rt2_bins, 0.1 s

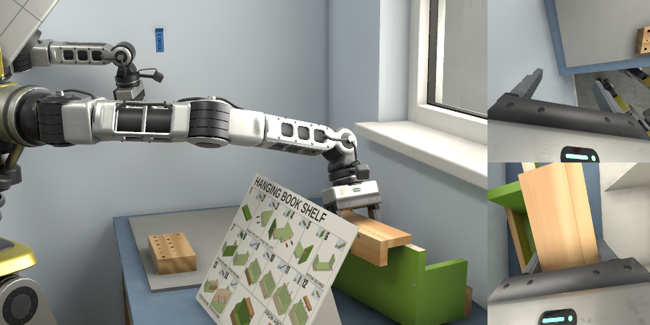R 399 -701 142, -18 -38 -91, -92 39 2, 76. L 542 104 292, 17 1 -99, -85 -50 -15, 96. Base. Camera -775 -1350 613, 76 61 -22, 62 -78 -3

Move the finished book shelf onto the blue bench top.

0 128 128 125 128 128 128 172 128 128 128 128 128 128 33 128 128 128
